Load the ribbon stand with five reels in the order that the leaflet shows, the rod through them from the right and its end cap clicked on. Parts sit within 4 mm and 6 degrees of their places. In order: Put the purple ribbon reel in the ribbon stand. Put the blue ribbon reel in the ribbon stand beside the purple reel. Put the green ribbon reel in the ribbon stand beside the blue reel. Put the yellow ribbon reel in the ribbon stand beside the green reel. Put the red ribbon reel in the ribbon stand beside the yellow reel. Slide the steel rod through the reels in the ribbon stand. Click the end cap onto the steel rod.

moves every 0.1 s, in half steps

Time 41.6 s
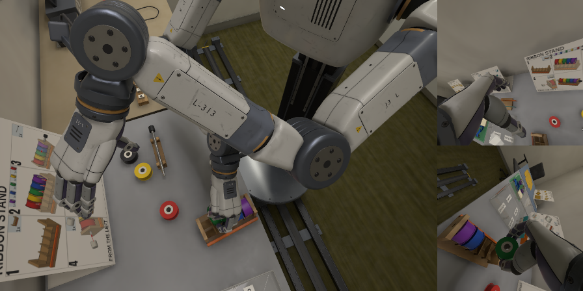C562 R496673289459590483537500407050t515513624i524578625m506578625r490542556l478542551e463631389 L452596287500600500565500576096t515512623i521394624m504394625r487393622l472396602e534596295

R528524514491480525500
R523520510493486518500
R512510506495492509500
R506506501498496504500
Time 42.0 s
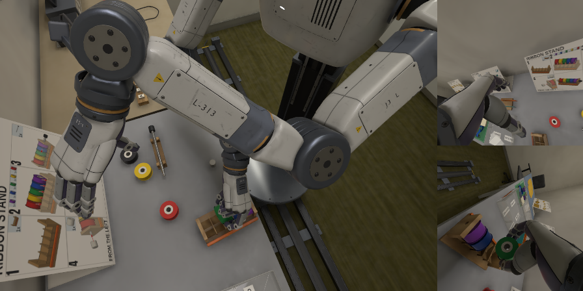C562 R499677290451584475545500411050t515513624i524578625m506578625r490542556l478542551e465633391 L452596287500600500565500576096t515512623i521394624m504394625r487393622l472396602e534596295

hold
R500500500t500515498r500501500
hold
R500502500
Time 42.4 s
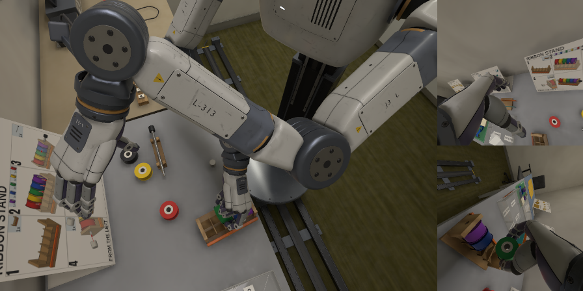C562 R499677290451584475545500411050t515513624i524578625m506578625r490543556l478542551e465633391 L452596287500600500565500576096t515512623i521394624m504394625r487393622l472396602e534596295

R500520500e501502502
R502538499498502501500e508508504
R504550502
R507546502
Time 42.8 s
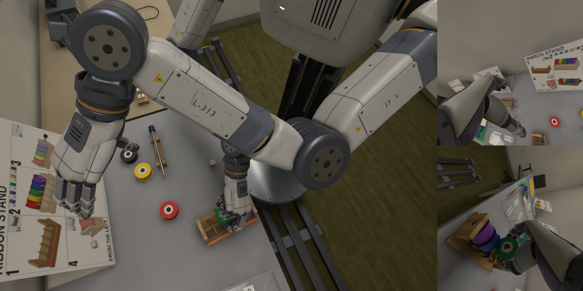C562 R500684290450583475544500410050t515513624i524578625m506578625r490543556l478542551e466635392 L452596287500600500565500576096t515512623i521394624m504394625r487393622l472396602e534597295

R504534502
R501522502
R496512498
R492508496498500501500
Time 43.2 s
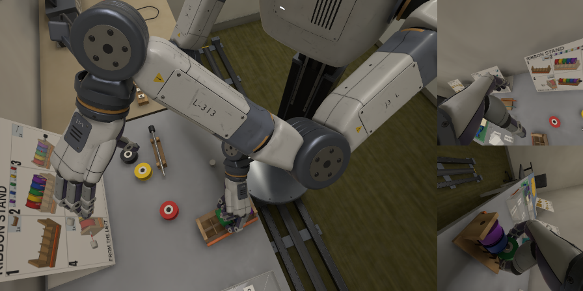C562 R500688290450583475544500410050t515513624i524578625m506578625r490543556l478542551e468636393 L452596287500600500565500576096t515512623i521394624m504394625r487393622l472396602e534597295

R498504497493500513500
R508508504485500527500
R516512508483500536500
R515514509483500536500
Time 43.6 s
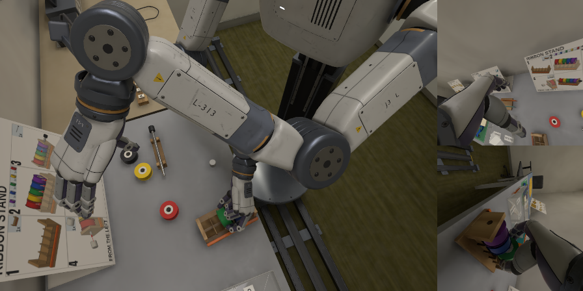C562 R500689291436570468544500410050t515513624i524578625m506578626r490543556l478542551e472639394 L452596288500600500565500576096t515512623i521394624m504394625r487393622l472396602e534597295

R509512505487500525500
R505514504
R503516500
R503516500
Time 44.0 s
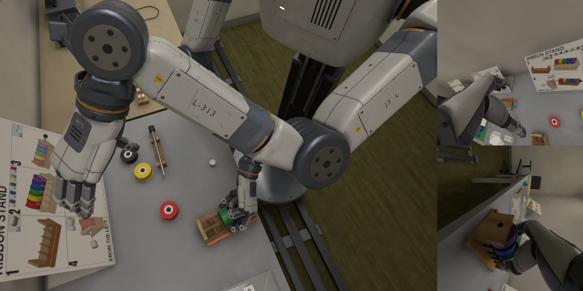C562 R501692291431564465545500411050t515513624i524578625m506578626r490543556l478542551e477642395 L452596287500600500565500576096t515512623i521394624m504394625r487393622l472396602e534597295

R503510500
hold
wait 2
Rt501508499i500496499m500497499
Rt501500500i500499500m500499500
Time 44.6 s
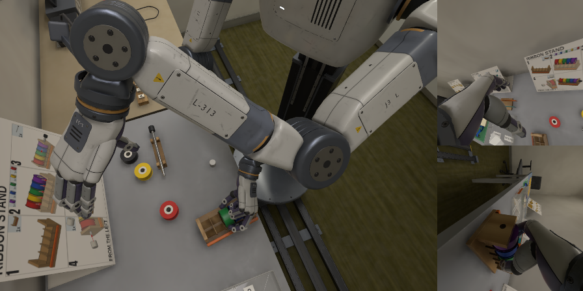C562 R502693291431564465545500411050t514513624i524578625m506578625r490543556l478542551e477642395 L452596287500600500565500576096t515512623i521394624m504394625r487393622l472396602e534597295

Rt500498500i500502500m500502500
Rt500496500i500504500m500504500
Rt500491500i500511500m500512500r500499502l500499501
Rt500490500i500511500m500511500r500500504l501497503
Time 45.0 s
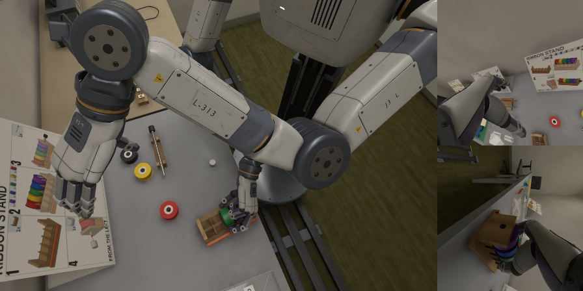C562 R502693291431564465545500411060t514508624i524583625m506583626r490543557l478541551e477642395 L452596287500600500565500576096t515512623i521394624m504394625r487393622l472396602e534597295

Rt500494500r500498506l500498505
Rt500499500i500502500m500502500r500499503
R498484501r500500502l500500502
R497454502r500500502l501500502e478488497
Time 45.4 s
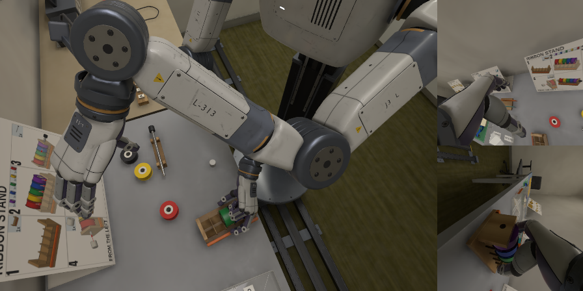C562 R502692291431564465545500411073t514503624i524590625m506591626r490541561l478539556e477642395 L452596287500600500565500576096t515512623i521394624m504394625r487393622l472396602e534597295

R486432505502502493500
R470434513508506484500r500500502
R456450522512510476500r500500502l500500502
R444466526515512471500
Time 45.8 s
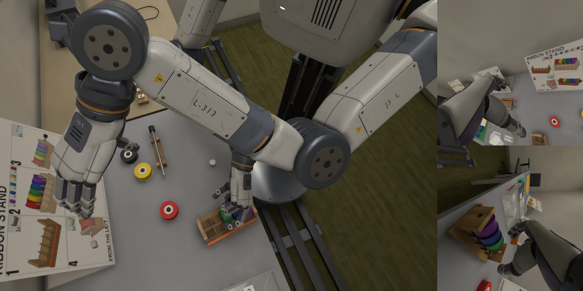C562 R497680294436571470542499409072t514503624i524590626m506591626r490542564l479539558e469638397 L452596287500600500565500576096t515512623i521394624m504394625r487393622l472396602e534597295

R438476528514512466500l500500502
R434484529514512466500r500499501
R435488530513514465500
R438492531513514465500e449466532
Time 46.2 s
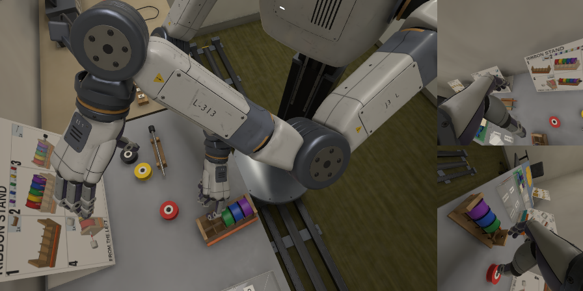C562 R485677300453587483534500406072t514503624i524590626m506591626r490541566l479539559e459633403 L452596287500600500565500576096t515512623i521394624m504394625r487393622l472396602e534597295

R438492531512514463500
R435494530512512463500
R433496532510512464500
R433500532510512464500
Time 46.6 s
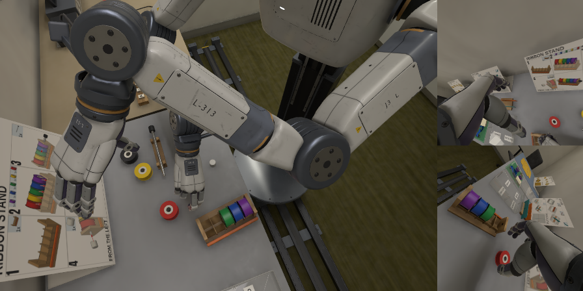C562 R473676307475596493525499403072t514503624i524590626m506591626r490541566l479539559e450626411 L452596287500600500565500576096t515512623i521394624m504394625r487393622l472396602e534597295

R435502533509514463500
R433504532508514461500
R436508532506514462500
R435508533506514462500
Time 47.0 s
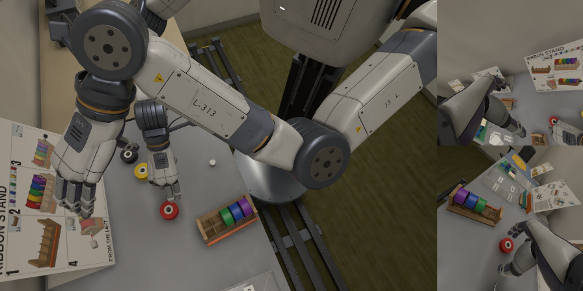C562 R461677313500600499516499401072t514503624i524590626m506591626r490541566l479539559e444620418 L452596287500600500565500576096t515512623i521394624m504394625r487393622l472396602e534597295

R437512533506512462500
R435512533505512464500
R434516536503514462500
R436516535502514460500
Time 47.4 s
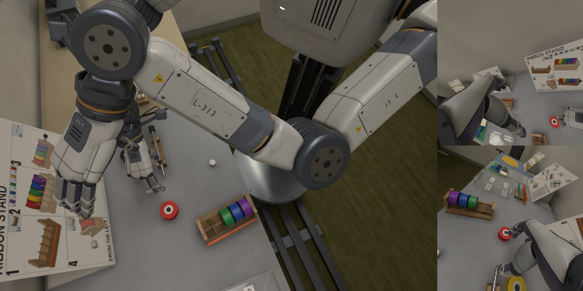C562 R449680320525597501507500400072t514503624i524590626m506591626r490541566l479539559e442617423 L452596287500600500565500576096t515512623i521394624m504394625r487393622l472396602e534597295

R437520536502514460500
R435522533501512462500
R437526533499512463500
R439528532500512464500
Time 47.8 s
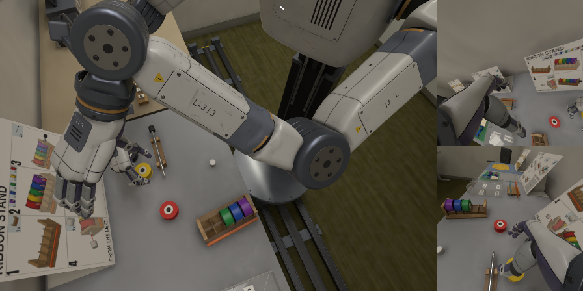C562 R437684327550587499498499400072t514503624i524590626m506591626r490541566l479539559e444619423 L452596288500600500565500576096t515512623i521394624m504394625r487393622l472396602e534597295

R449526529500510470500
R463520518498508478500
R479512512500506487500
R491506505501502494500
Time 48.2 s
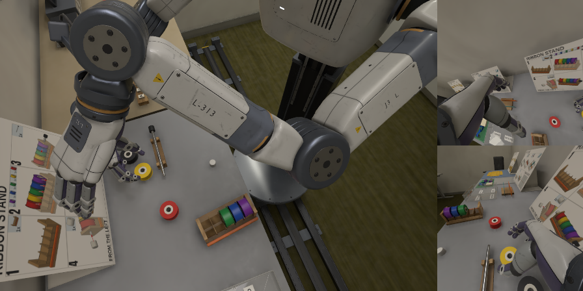C562 R429687331564577494492500400072t514503624i524590626m506591626r490541566l479539559e445622417 L452596287500600500565500576096t515512623i521394624m504394625r487393622l472396602e534597295

hold
hold
hold
R500520500
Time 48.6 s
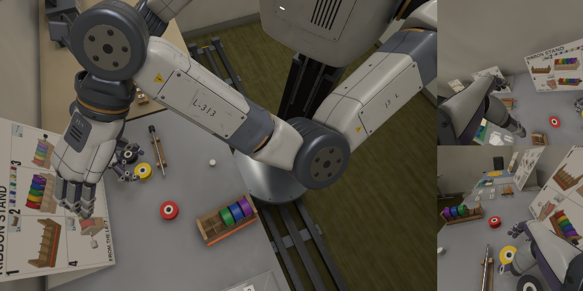C562 R429688332564577495492500400072t514503624i524590626m506591626r490541566l479539559e445622417 L452596287500600500565500576096t515512623i521394624m504394625r487393622l472396602e534597295

R500540500
R502552499
R499548498
R499540498
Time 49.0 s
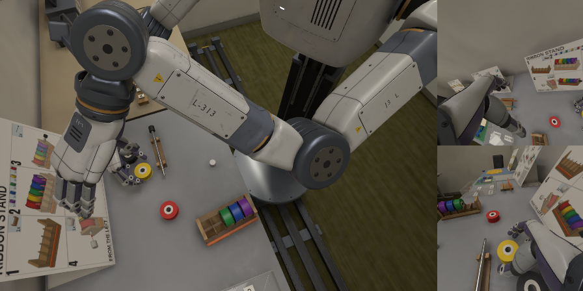C562 R429697332564577495492500400072t514503624i524590626m506591626r490541566l479539559e448624410 L452596287500600500565500576096t515512623i521394624m504394625r487393622l472396602e534597295

R500530500
R500516500
hold
hold
hold
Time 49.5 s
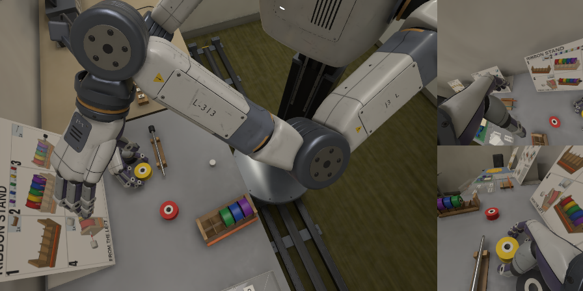C562 R429700331564577495492500400072t514503624i524590626m506591626r490541566l479539559e449625406 L452596287500600500565500576096t515512623i521394624m504394625r487393622l472396602e534597295

Rt501512500i500489500m500488500
hold
Rt500511500i500489500m500488500
Rt500510500i500488500m500488500
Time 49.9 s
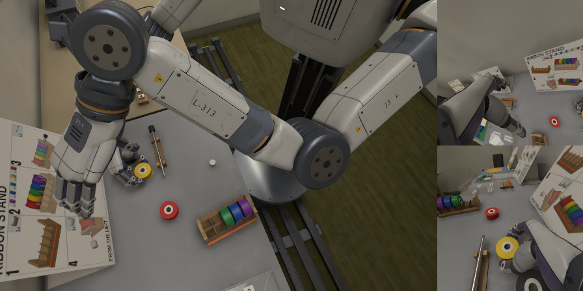C562 R429700331564577495492500400052t515512625i524579626m506580626r490541566l479539559e449625406 L452596287500600500565500576096t515512623i521394624m504394625r487393622l472396602e534597295

Rt500502500i500499500m500498499
Rt501508499i499499499m500497498r500500498l500500498
Rt501515498i499498499m500496498r500500497
Rt501515498i499495499l501500497
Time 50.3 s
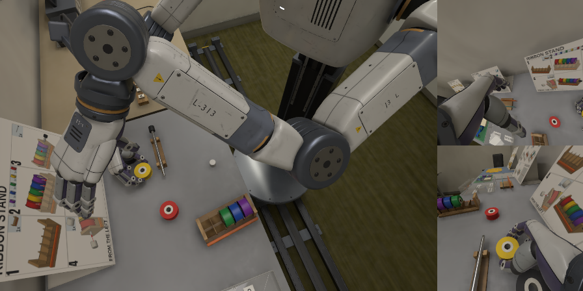C562 R429700331564577495492500400051t516514624i524579625m506580625r490541564l479539558e449625406 L452596287500600500565500576096t515512623i521394624m504394625r487393622l472396602e534597295

R503488498501500502500t500515498i499492499m500491498r500500497
R511464491502498506500i499491499r500500497l501501497e485490542
R525448483501494514500e480484559
R541448471500490523500r500500497l500500498e482482555
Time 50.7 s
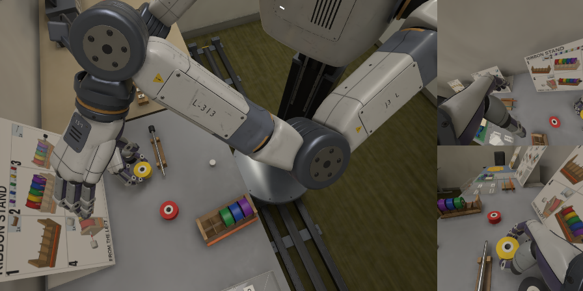C562 R432693329559581497495500400050t515514624i524579625m506579625r490541560l479540555e447623413 L452596287500600500565500576096t515512623i521394624m504394625r487393622l472396602e534596295

R555458463499488528500i500492499l500500498e483484541
R562466457499486531500t501515498r500501497l500500498
R567470456499484534500
R565474457499484534500
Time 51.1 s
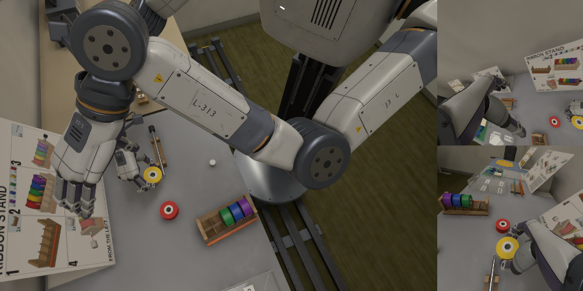C562 R443687321539592502505500400050t515514624i524578625m507579625r490541558l479540553e444620419 L452596287500600500565500576096t515512623i521394624m504394625r487393622l472396602e534596295

R565474457497486535500r499501498l500501499
R565476457496486534500
R565478457496486534500
R567480456494484535500r500501499l500501499
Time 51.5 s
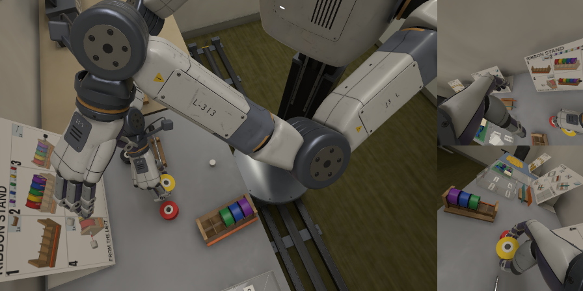C562 R455683313516599502514500401050t515514624i524578625m507579625r490542556l478541552e443618416 L452596288500600500565500576096t515512623i521394624m504394625r487393622l472396602e534596295

R567480456494484535500
R565482457494484535500
R565484457491486535500
R565486460491486535500
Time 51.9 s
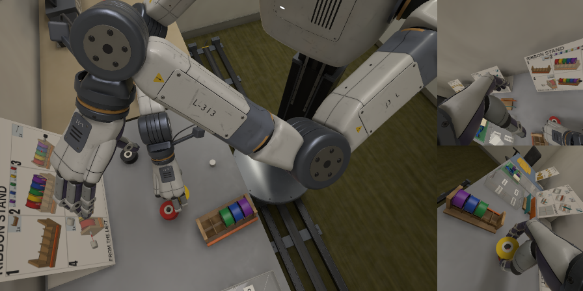C562 R468680304492600498525500403050t515514624i524578625m507579625r490543556l478542551e445620408 L452596287500600500565500576096t515512623i521394624m504394625r487393622l472396602e534596295

R565488460489484534500
R564490458489484534500
R564492458489484534500
R567492458489486534500e533520451
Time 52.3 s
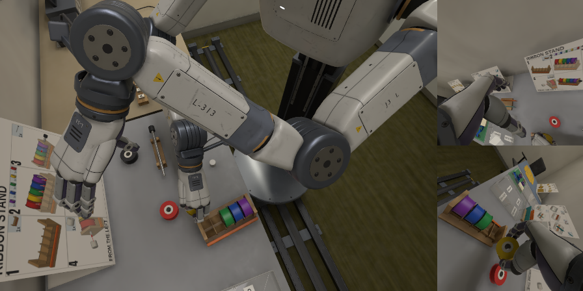C562 R480677295470595489535500406050t515514624i524578625m507579625r490543556l478542551e451625400 L452596287500600500565500576096t515512623i521394624m504394625r487393622l472396602e534596295

R563496461487486533500
R560498463486486531500
R552500470488486527500
R538500478492490519500
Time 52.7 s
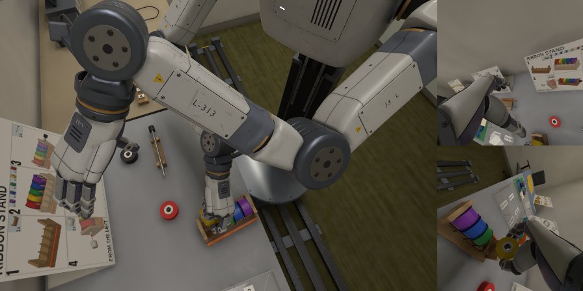C562 R490677288453586477544500410050t515514624i524578625m507579625r490543556l478542551e459629391 L452596287500600500565500576096t515512623i521394624m504394625r487393622l472396602e534596295

R520500487496494511500
R508500494496498505500
Rt502515498
R500500500
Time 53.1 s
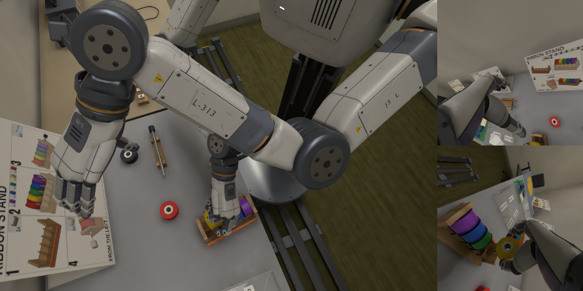C562 R492677287451583475545500411050t516514624i524578625m507579625r490543556l478542551e461630390 L452596287500600500565500576096t515512623i521394624m504394625r487393622l472396602e534597295

hold
R500504500
R503524500
R506544501501502502500
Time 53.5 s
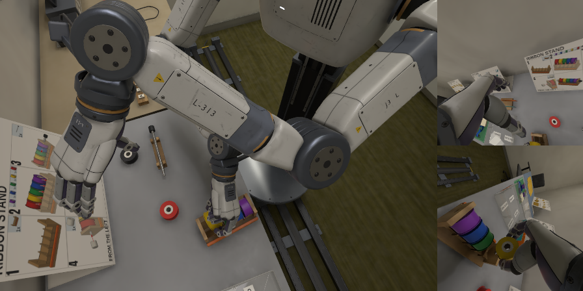C562 R492679287451583475545500411050t516514624i524578625m507579625r490543556l478542551e461630390 L452596287500600500565500576096t515512623i521394624m504394625r487393622l472396602e534597295

R507552502
R507546502
R504534502
R502524503
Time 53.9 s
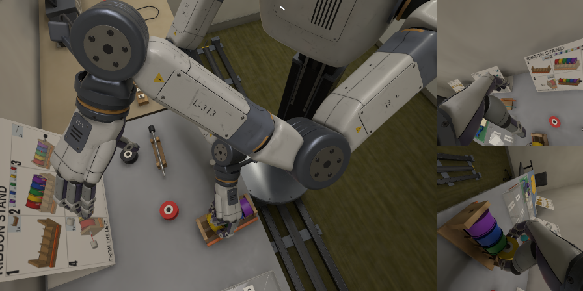C562 R493688287450583476544501410050t516514624i524578625m507579625r490543556l478542551e465634391 L452596287500600500565500576096t515512623i521394624m504394625r487393622l472396602e534597295

R496512498
R492508496498500501500
R496506498493500513500
R508506504485500527500
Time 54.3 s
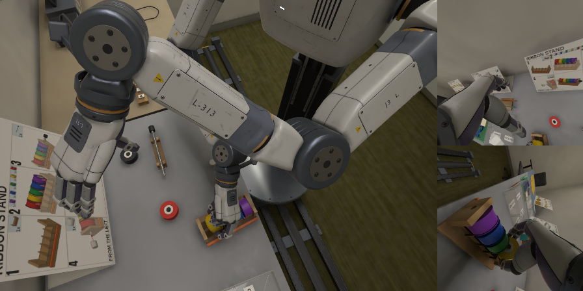C562 R493689287446580474544500410050t516514624i524578625m507579625r490543556l478542551e466635391 L452596287500600500565500576096t515512623i521394624m504394625r487393622l472396602e534597295

R515510509481500535500e533524510
R513512507483500536500e535522509
R508514504488500524500e526516505
R508516504494500512500
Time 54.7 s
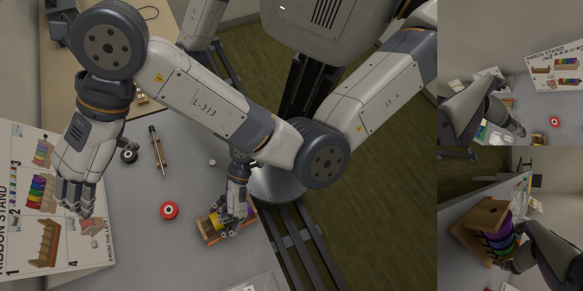C562 R494691288431564466544500410050t516514624i524578625m507579625r490543556l478542551e473639393 L452596288500600500565500576096t515512623i521394624m504394625r487393622l472396602e534596295

R503514500
R504514502
R501510502
hold
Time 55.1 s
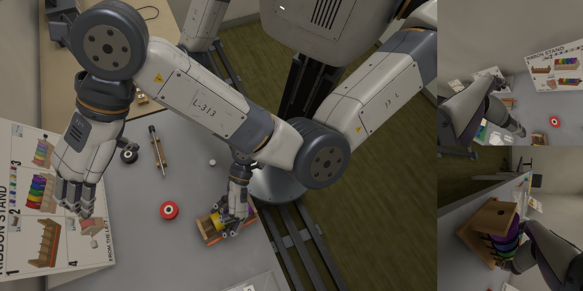C562 R495693288431564466544500410050t516514624i524578625m507579625r490543556l478542551e474640393 L452596287500600500565500576096t515512623i521394624m504394625r487393622l472396602e534596295

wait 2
Rt500508500i499497500m500496500
Rt501500500i501500500m500499500
Rt500498500i500502500m500502500
Rt501496500i500504500m500504500
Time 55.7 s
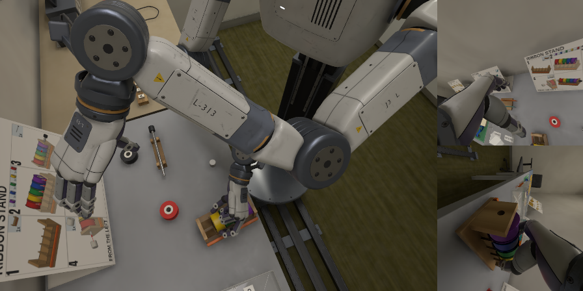C562 R495693288431564466544500410053t515512624i525580625m507580625r490543556l478542551e474640393 L452596287500600500565500576096t515512623i521394624m504394625r487393622l472396602e534596295

Rt500490500i499511500m500510500r500499502l500499501
Rm500511500r500498506l501497503
Rt499494500m500507500r500499504l501498505
Rr500499503
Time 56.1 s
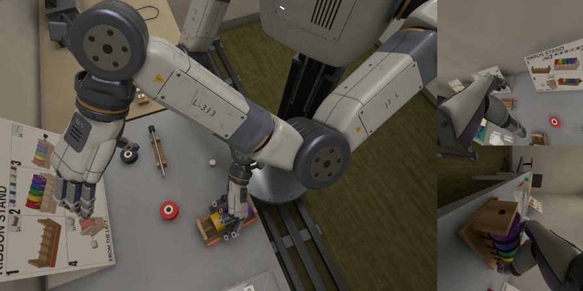C562 R495694288431564466544500410072t515503625i524590625m507591625r490541560l479539554e474640393 L452596287500600500565500576096t515512623i521394624m504394625r487393622l472396602e534596295

R499482498r500499505l500500502
R499454498500500497500m500499500l500500503
R492436499504504492500r500500504
R484442502506508485500l500500503
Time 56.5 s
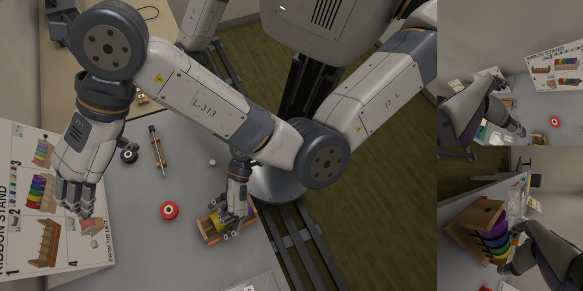C562 R494686288432566467543500410073t515503625i524590625m507590625r490540565l479539558e472639393 L452596287500600500565500576096t515512623i521394624m504394625r487393622l472396602e534596295

R475458504510512477500r500500501
R468476505512516470500
R465486504514518466500e472482496
R462492504513518465500
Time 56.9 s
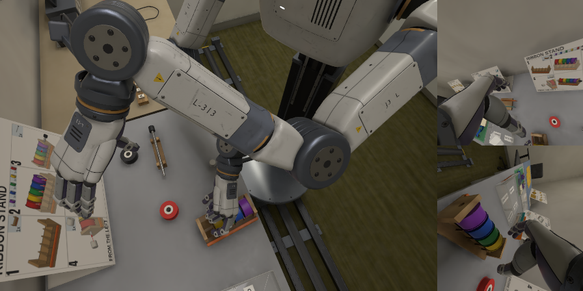C562 R489681289443579479534500406073t515503625i524590625m507590625r490540566l478539559e466636393 L452596287500600500565500576096t515512623i521394624m504394625r487393622l472396602e534597295

R462494504512518463500
R464496505512518463500
R462498507510518464500
R462500507507518464500
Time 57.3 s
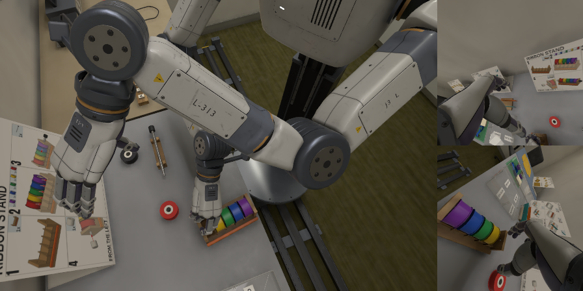C562 R482681291463592492522500403073t515503625i524590625m507590625r490540566l478539559e462633394 L452596287500600500565500576096t515512623i521394624m504394625r487393622l472396602e534597295

R462500507506518462500
R461502508506518462500
R461502508505518464500
R459504509503518462500
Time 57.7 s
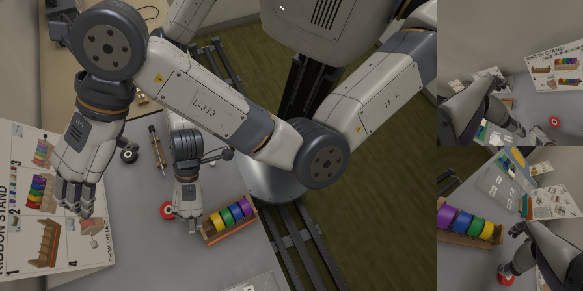C562 R476681293487599499510500401073t515503625i524590625m507590625r490540566l478539559e458631397 L452596287500600500565500576096t515512623i521394624m504394625r487393622l472396602e534597295

R459504509501518462500
R459506509501518462500
R461508508501518462500
R462508507499516463500
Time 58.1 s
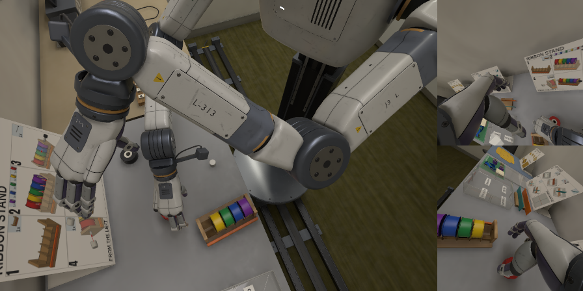C562 R469682294514599499497500400073t515503625i524590625m507590625r490540566l478539559e456630401 L452596288500600500565500576096t515512623i521394624m504394625r487393622l472396602e534597295

R462510509497516464500
R460512511496518462500
R463514511496518462500
R463514511495518464500
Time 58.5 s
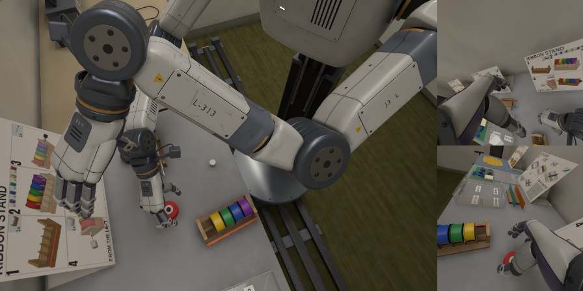C562 R462684296538592494486500401073t515503625i524590625m507590625r490540566l478539559e455630404 L452596287500600500565500576096t515512623i521394624m504394625r487393622l472396602e534597295

R463516511493518465500
R463518511493518465500
R469516509494514469500
R479512506494510476500
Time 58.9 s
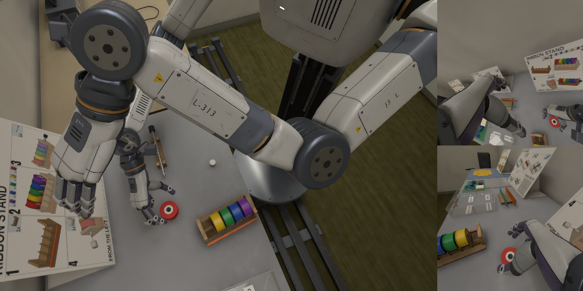C562 R455687298558580485474500403073t515503625i524590625m507590625r490540566l478539559e457632405 L452596287500600500565500576096t515512623i521394624m504394625r487393622l472396602e534597295

R488508504496506488500
hold
R498500501500502500500
hold
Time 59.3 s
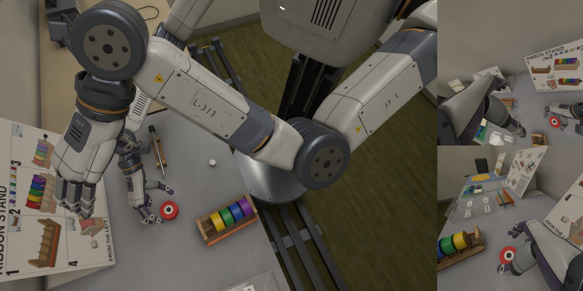C562 R454688298561577482471500404073t515503625i524590625m507590625r490540566l478539559e458633405 L452596287500600500565500576096t515512623i521394624m504394625r487393622l472396602e534597295

R500500500500500500500
hold
hold
R500520500
R500542500
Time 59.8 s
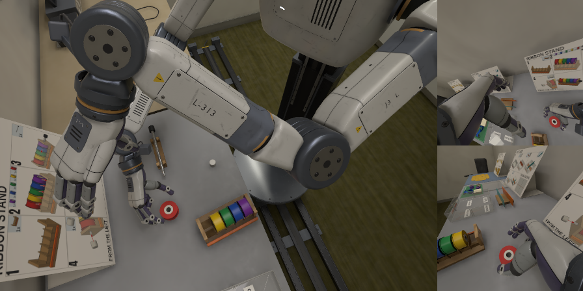C562 R454690298561577482471500404073t515503625i524590625m507590625r490540566l478539559e459633405 L452596288500600500565500576096t515512623i521394624m504394625r487393622l472396602e534597295

R501554502
R500548500
R500540500
R500528500
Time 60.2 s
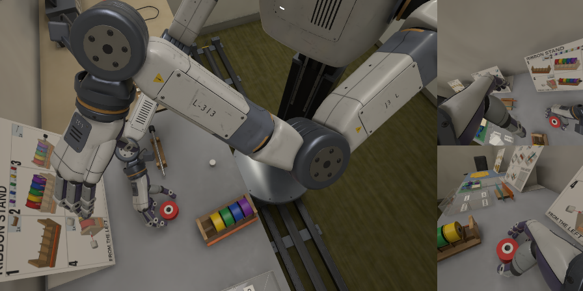C562 R454699298562577482471500404073t515503625i524590625m507590625r490540566l478539559e462635400 L452596287500600500565500576096t515512623i521394624m504394625r487393622l472396602e534597295

R500516500
hold
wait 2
Rt500511500i500488500m500488500
hold
